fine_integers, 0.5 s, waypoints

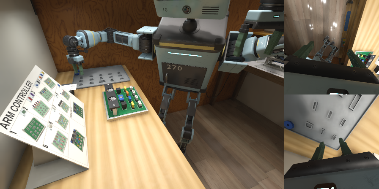R 268 -684 895, -1 0 -100, 14 99 0, 48. L 354 241 1160, 0 0 -100, 52 -86 0, 110. Base. Camera 938 73 1293, -78 -32 -54, -38 92 0
26795,-68436,89515,-2232,-31249,-27,4751,35406,24140,116000,30253,8437,-17,11000,0,0,0

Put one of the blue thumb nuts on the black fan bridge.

17741,-81500,87523,-9698,-29763,88,4751,35451,24121,115973,30260,8441,-19,11000,6,-1,-1
